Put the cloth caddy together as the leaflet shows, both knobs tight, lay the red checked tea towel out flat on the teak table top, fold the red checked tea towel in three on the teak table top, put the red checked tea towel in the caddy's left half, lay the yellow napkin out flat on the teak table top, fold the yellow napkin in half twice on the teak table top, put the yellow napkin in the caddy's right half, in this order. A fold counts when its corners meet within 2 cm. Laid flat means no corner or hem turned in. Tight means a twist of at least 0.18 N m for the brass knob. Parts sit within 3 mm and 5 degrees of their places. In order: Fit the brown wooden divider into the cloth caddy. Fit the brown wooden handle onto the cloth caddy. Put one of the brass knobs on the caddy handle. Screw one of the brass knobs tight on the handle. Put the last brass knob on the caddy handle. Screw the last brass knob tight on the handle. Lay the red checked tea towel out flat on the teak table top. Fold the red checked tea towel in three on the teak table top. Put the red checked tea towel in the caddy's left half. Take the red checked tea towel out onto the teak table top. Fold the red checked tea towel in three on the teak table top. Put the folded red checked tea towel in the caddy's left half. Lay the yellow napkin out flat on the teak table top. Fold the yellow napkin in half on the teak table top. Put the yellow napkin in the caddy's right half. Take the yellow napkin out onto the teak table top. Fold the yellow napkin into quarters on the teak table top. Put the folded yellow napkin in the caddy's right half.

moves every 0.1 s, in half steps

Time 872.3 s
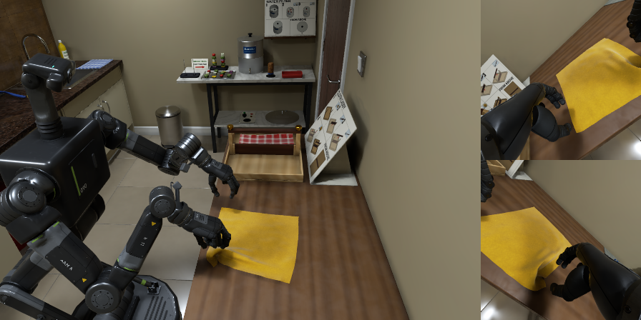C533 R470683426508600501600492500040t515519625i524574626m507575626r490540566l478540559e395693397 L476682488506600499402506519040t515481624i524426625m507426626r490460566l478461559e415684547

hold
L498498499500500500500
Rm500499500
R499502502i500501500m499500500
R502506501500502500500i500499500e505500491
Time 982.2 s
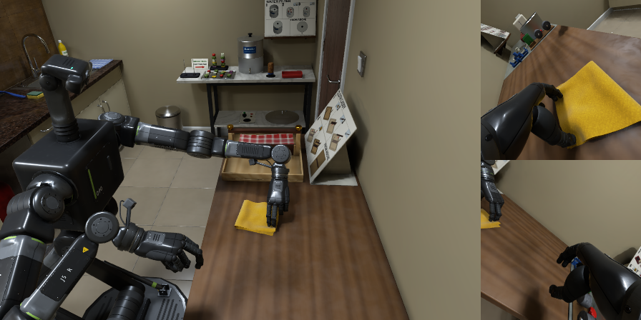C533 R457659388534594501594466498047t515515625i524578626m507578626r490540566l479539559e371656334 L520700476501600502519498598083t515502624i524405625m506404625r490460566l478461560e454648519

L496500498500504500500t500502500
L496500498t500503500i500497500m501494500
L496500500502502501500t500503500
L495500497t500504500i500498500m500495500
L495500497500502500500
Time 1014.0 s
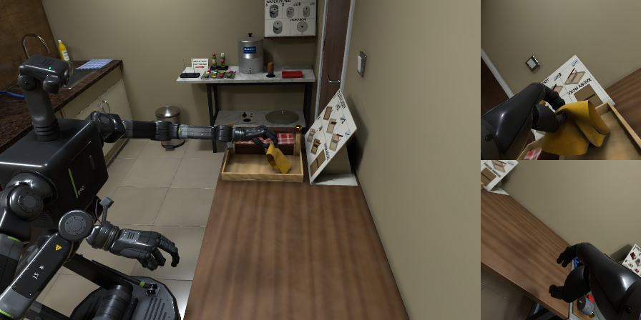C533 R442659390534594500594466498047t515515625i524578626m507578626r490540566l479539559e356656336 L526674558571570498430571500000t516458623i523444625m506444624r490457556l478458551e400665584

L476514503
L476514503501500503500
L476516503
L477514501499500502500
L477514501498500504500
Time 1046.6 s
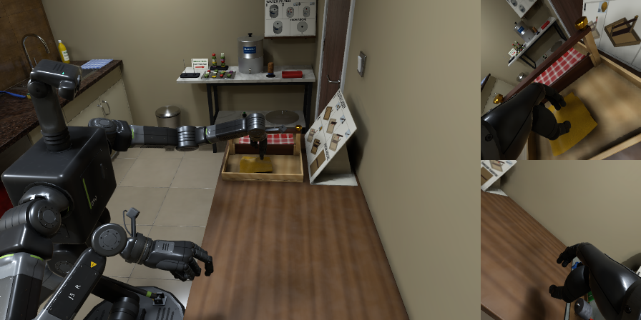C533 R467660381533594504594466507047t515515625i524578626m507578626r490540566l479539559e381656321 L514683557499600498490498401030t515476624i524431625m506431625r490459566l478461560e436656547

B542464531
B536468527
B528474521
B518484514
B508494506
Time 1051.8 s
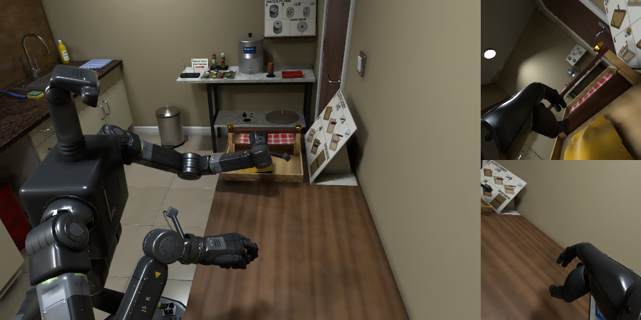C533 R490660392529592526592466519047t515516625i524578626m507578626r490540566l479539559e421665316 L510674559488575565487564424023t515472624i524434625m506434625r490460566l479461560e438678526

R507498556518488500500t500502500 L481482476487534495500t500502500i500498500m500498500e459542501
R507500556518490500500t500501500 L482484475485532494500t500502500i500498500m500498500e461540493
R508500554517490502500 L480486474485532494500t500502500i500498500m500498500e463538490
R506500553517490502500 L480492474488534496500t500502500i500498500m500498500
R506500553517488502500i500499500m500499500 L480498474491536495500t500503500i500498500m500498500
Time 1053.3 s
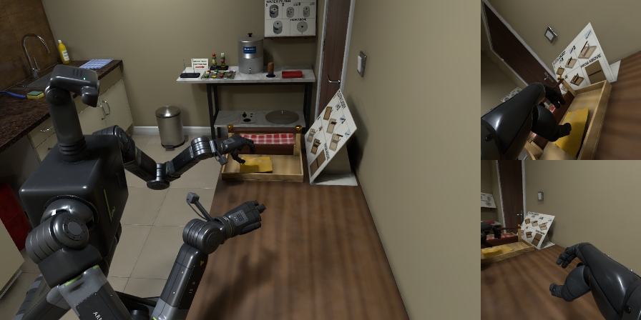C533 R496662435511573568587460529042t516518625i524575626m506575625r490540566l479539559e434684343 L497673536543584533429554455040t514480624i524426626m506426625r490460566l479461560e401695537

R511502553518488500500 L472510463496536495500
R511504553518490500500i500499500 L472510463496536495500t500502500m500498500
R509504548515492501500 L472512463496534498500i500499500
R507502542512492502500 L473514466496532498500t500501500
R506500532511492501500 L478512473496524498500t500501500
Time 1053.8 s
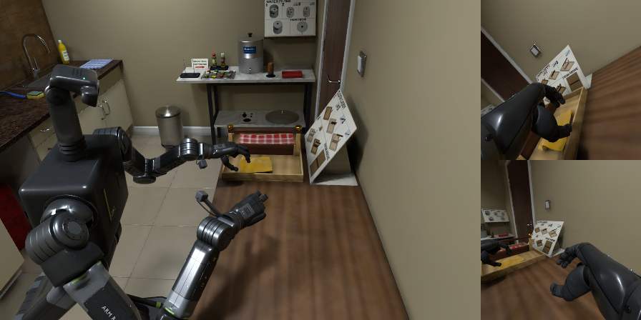C533 R499662448503563578585457531041t515519625i524574626m506575625r490540566l479539559e436688352 L491676527552584516420555477044t515482624i524424626m506423625r490460566l479461560e384692544

R504498522509494500500 L484508478498518499500
R502498513 L493504487498510499500
hold
hold
L498498499
hold
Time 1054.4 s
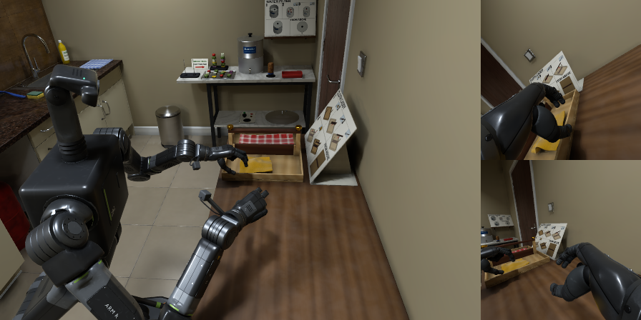C533 R499662452501560580584456532041t515519625i524574626m506575625r490540566l479539559e437689354 L489677524554583510418555482045t515483624i524424626m506423625r490460566l479461560e380691546

hold
L501498498
R501500494
hold
R503500495 L501498498
hold
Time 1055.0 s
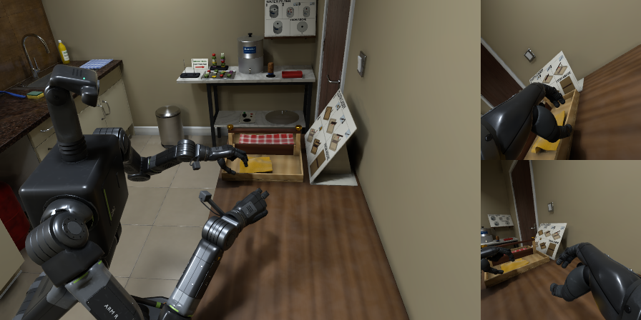C533 R499662451501560580584456532041t515519625i524574626m506575625r490540566l479539559e437689354 L489677524554583510418555482045t515483624i524424626m506423625r490460566l479461560e380691546

hold
hold
B500502500
B499509498
B497521495
L500500504500500500500 B494535491
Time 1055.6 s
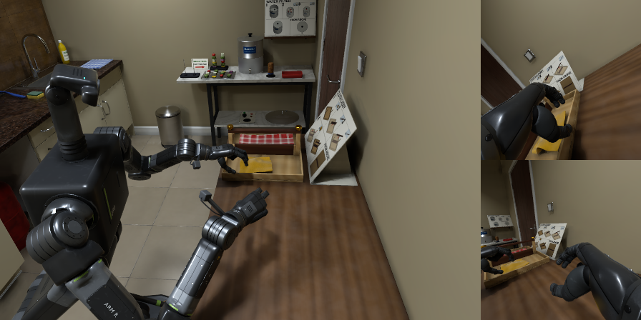C533 R499662453501560580584456531041t515519625i524574626m506575625r490540566l479539559e435688357 L489677526554583510418555483045t515483624i524424626m506423625r490460566l479461560e380691550

B493546489
B492553487
B492556487
L499498497 B492555487
B493551488
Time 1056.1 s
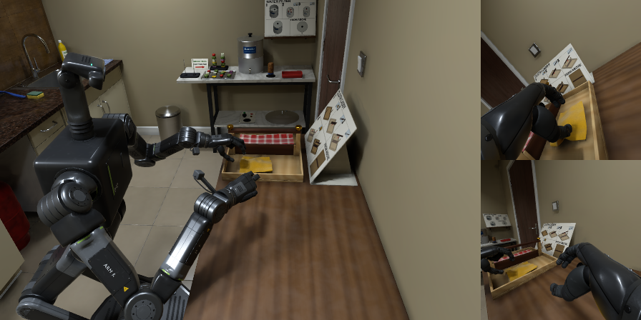C533 R493662477505560580586456527041t515519625i524574626m506575625r490540566l479539559e426689383 L487677550555583507418555487045t515483624i524424626m506423625r490460566l479461560e380691577

B494543489
B495532492
B497520495
hold
hold
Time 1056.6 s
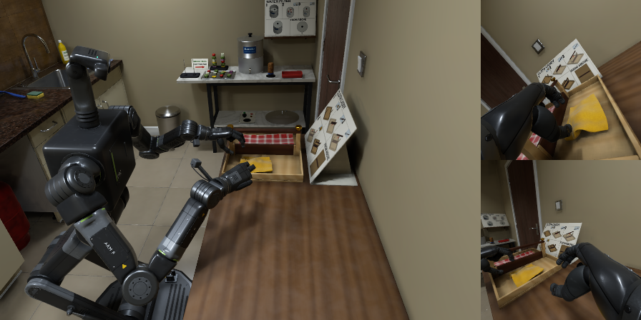C533 R491662489507560579586456525041t515519625i524574626m506575625r490540566l479539559e421688396 L487677562555583506417555489045t515483624i524424626m506423625r490460566l479461560e380691592

hold
R499498502
R498498508500500500500
R498498504
hold
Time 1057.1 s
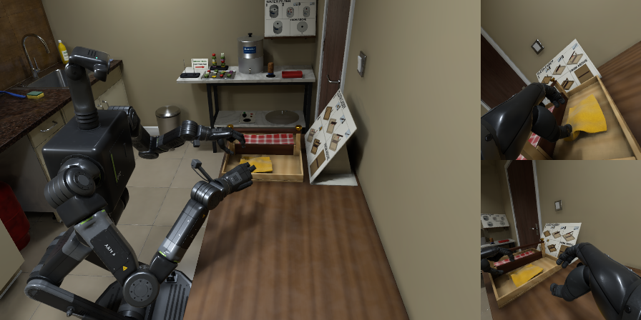C533 R491662489507560580586456525041t515519625i524574626m506575625r490540566l479539559e421689396 L487677562555583506417555489045t515483624i524424626m506423625r490460566l479461560e380691592

hold
hold
hold
hold
L502508501499502502500
L504520502501504503500t500499500i500501500
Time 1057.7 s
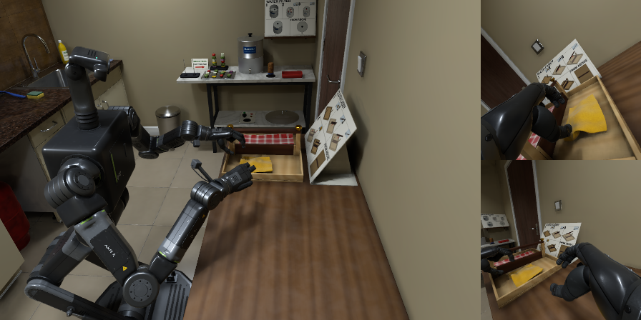C533 R491662488507560580586456525041t515519625i524574626m506575625r490540566l479539559e421689396 L487678562555584506417555489045t515483624i524424626m506423625r490460566l479461560e380691592

L505526503501504503500m500501500
L506526501501506503500t500498500m500502500
L507526504500506504500t500495500i500502500r500500499
L506528505500504504500t500499500i500501500r500500499
L507526504501504503500t500497500i500503500m500501500
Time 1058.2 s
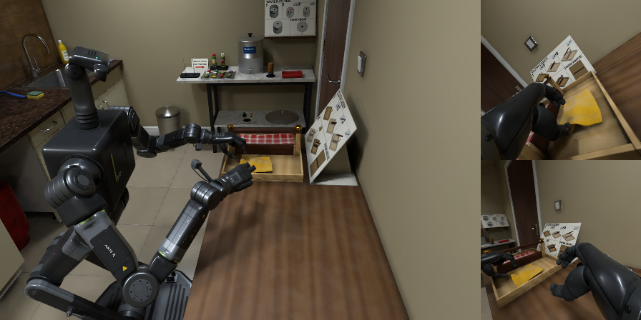C533 R491662488507560580586456525041t515519625i524574626m506575625r490540566l479539559e421689396 L489685563552585504415552493039t515480624i524426626m506425625r490460566l479461560e377690593

L508526502501504503500t500501500i500501500r500500501
L508522502r500500501
L507518499500502500500t500501500
L507516499
L508516497
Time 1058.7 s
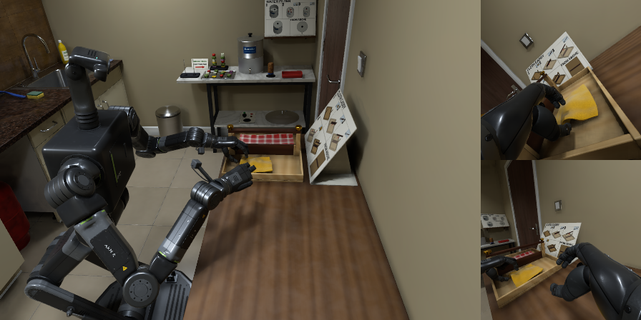C533 R491662488507560580586456525041t515519625i524574626m506575625r490540566l479539559e421689396 L491691563551586503414551495039t515480624i524427626m506426625r490460566l479461559e377690593

L507516499501500498500t500499500m500501500
L505514498i500501500m500499500
L505510498500500496500m500501500
L508504497499500493500m500499500
L511500497500500491500m500502500
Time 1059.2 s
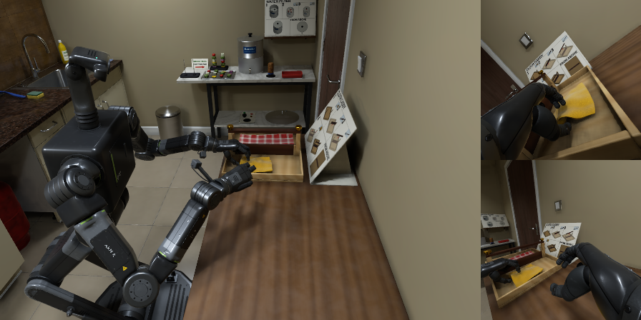C533 R491662488507560580586456525041t515519625i524574626m506575625r490540566l479539559e421689396 L493694563554584503416554495038t515479624i524428626m506426625r490460566l479461559e376692590

L513498498500500491500t500499500
L511498497500500491500
L511498497500500491500i500501500m500499500
L511498497500500491500m500501500
L512498495500500491500m500500501
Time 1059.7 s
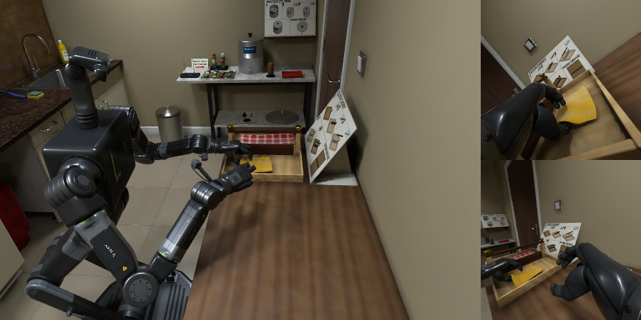C533 R491662488507560580586456525041t515519625i524574626m506575625r490540566l479539559e421689396 L496694563560580503420560495036t515479624i524428625m506427625r490460566l479461559e376695587

L512498495500500491500m500501500
L512498495502500492500
L511498497502500492500t500499500m500501500
L511498497500500491500
L508498497
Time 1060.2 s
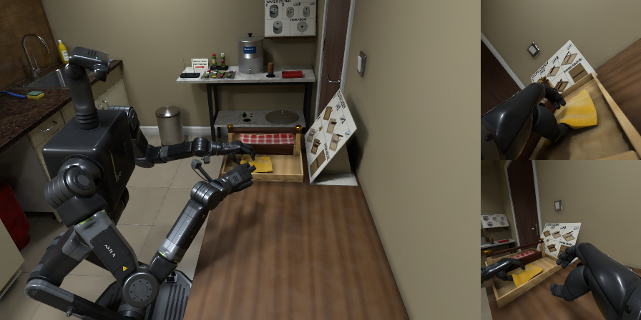C533 R491662488507560580586456525041t515519625i524574626m506575625r490540566l479539559e421689396 L499694562565576503425565496035t515478624i524429625m506428625r490460566l479461559e376697583

hold
hold
hold
L498498499501500498500t500498500i500501500m500501500
L496498498t500494499i500503499m500503499r500500498l500500499
L496498500499500497500t500495500i500505500m500505500r500500499l501500500
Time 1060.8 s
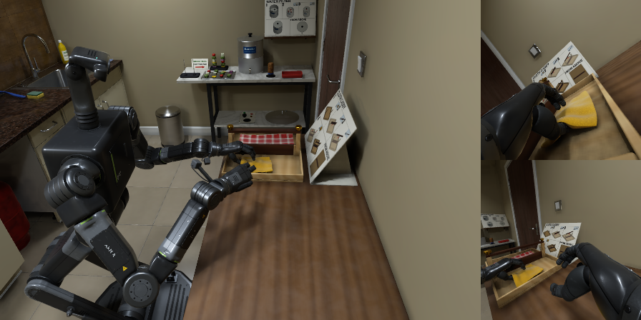C533 R491662488507560580586456525041t515519625i524574626m506575625r490540566l479539559e421689396 L499694562567574503426567496029t515475624i524430625m506430625r490460566l478461559e376698582

L496498500500500496500t500498500i500501500m500502500
Lt500495499i500503500m500503499r500500499l500500499
L496498498t500497500i500503500m500504500r500500501l500500501
L496496498499500497500t500497500i500505500m500505500
Lt500496501i500504501l500500501
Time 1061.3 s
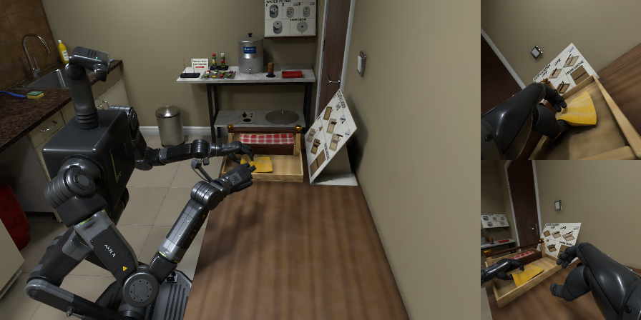C533 R491662488507560580586456525041t515519625i524574626m506575625r490540566l479539559e421689396 L499693562569573503427569496019t515470624i524436625m506436625r490460566l479461560e375698581

L496498500501500498500t500497500i500505500m500505500
L496500500501500498500t500496500i500506500m500505500
Lt500496500i500507499m500505500
L498498499501500498500i500506500m500505500
L498498499t499496500i500505500m500505500
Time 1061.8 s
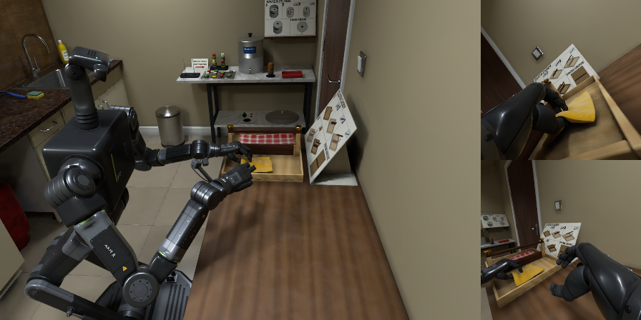C533 R491662488507560580586456525041t515519625i524574626m506575625r490540566l479539559e421689396 L498693562570572503428570496006t516465624i524444626m506444625r490460566l479461560e374699580

Lt499495500i500505500m500505500
Li500506500m500505500
Lt500495500i500506499m500505500
Lt500494500i500506499m500506500
Lt500493499m500506499
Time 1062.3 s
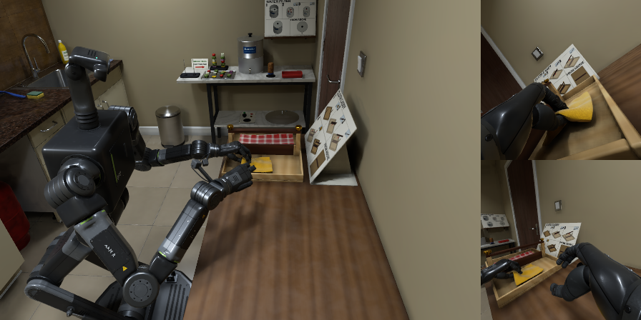C533 R491662488507560580586456525041t515519625i524574626m506575625r490540566l479539559e421689396 L498694562570572504428570496000t515463626i525449626m507448627r490460566l479461560e373699580

Lt501490497i498505498m499505497r500500499l500500499
Lt501483494i497507497m499508495r500500497l500500497
Lt502479493i497508497m499510494l501500497
Lm499510495r500500497
Lr500500497l501499497
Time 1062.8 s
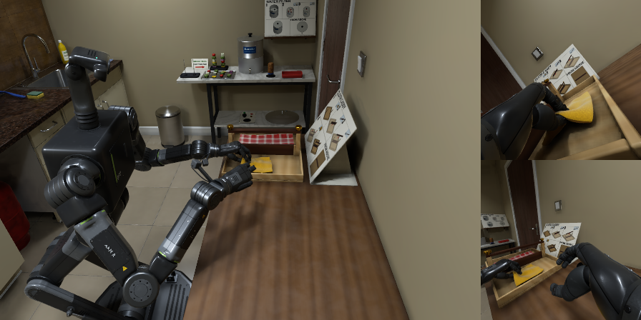C533 R491662488507560580586456525041t515519625i524574626m506575625r490540566l479539559e421689396 L498694562570572503428570496000t514464626i524452625m507448627r490460563l479461557e373699580

Lr500500497
Lr500500497
Lr500500497l500500498
R501500503 L499496497l500500498
R501500512501500498500 L501492498r500499497l500500498
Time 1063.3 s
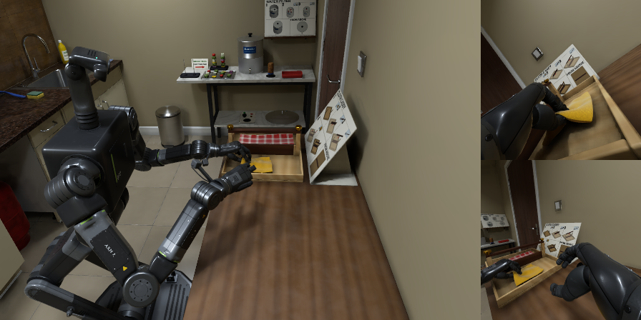C533 R492662489507560580586456525041t515519625i524574626m506575625r490540566l479539559e421689396 L498693562570572504428570496000t514463626i525452625m507448627r490460559l479460553e373699580

R501502521 L501490498l500499498
R503504529502498496500 L500488500500502500500
R504504536501498494500 L500486500r499499499
R505506543501498494500 L503484499498504499500l500499499
R505508547501498494500 L504484500r499498499
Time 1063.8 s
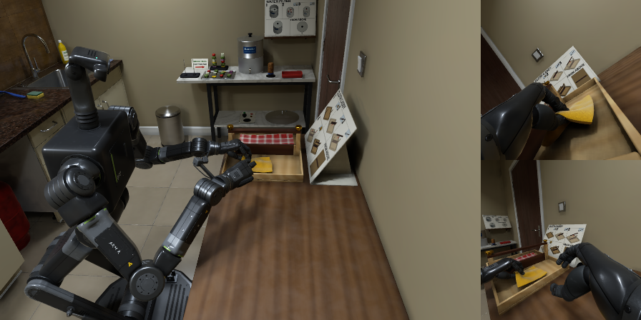C533 R492664497509559580584453526041t515519625i524574626m506575625r490540566l479539559e423690402 L498690562570571502429570497000t514463626i525452625m507448627r490458556l478459551e374698582

R507508547503498495500 L504484500500504500500
R507510547501498494500i500501500 L503484499
R509508548501498494500 L504482497500504500500
R509508548501498494500 L506482497
R510506546503498495500 L508484497500504500500
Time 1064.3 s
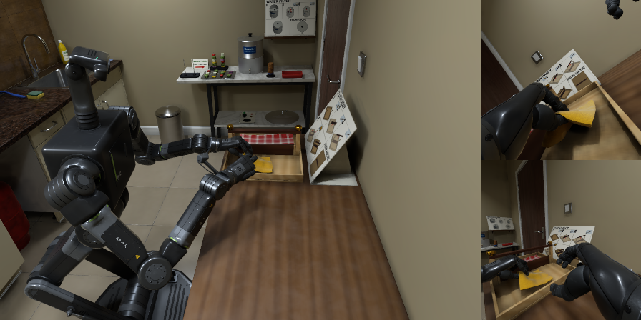C533 R495666510510557581581448527041t515519625i524575626m506575625r490540566l479539559e425692412 L500687562570572500428570499000t514463626i525452625m507448627r490457556l478458551e377695586

R510508546503498495500e518492523 L508486497
R510508546e519488519 L507484499500504500500
R512510542 L507484499
R513508545 L507484499502504501500
R514508546 L507484499
